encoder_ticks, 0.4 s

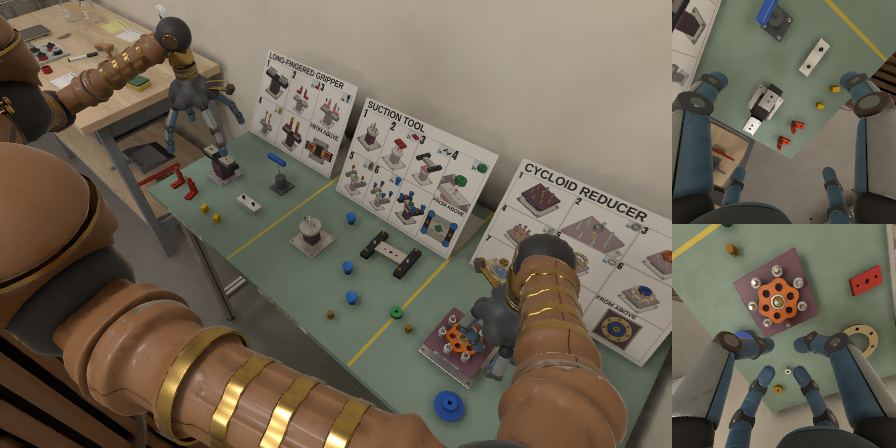R joints 70 97 -113 103 92 -66 92, 615 -485 130, -1 1 -100, 49 -87 -1, 47, tips 0 -33 179, 33 0 179, 0 33 179, -33 0 179. L joints -89 -61 99 133 73 -115 126, 449 446 214, 0 0 -100, 0 -100 0, 195, tips 0 110 179, 110 0 179, 0 -110 179, -110 0 179. Torso joints 423. Base. Camera 184 -621 900, 37 57 -73, 81 -59 -6
2845,3152,765,3222,3099,1294,3093,47,0,-33,179,33,0,179,0,33,179,-33,0,179,1030,1349,3176,3560,2883,736,3484,195,0,110,179,110,0,179,0,-110,179,-110,0,179,423,0,0,2048

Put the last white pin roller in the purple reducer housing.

2908,3144,754,3155,3116,1297,2961,47,0,-33,179,33,0,179,0,34,179,-33,0,179,1028,1347,3179,3560,2887,735,3486,195,0,110,179,110,0,179,0,-110,179,-110,0,179,420,0,0,2048
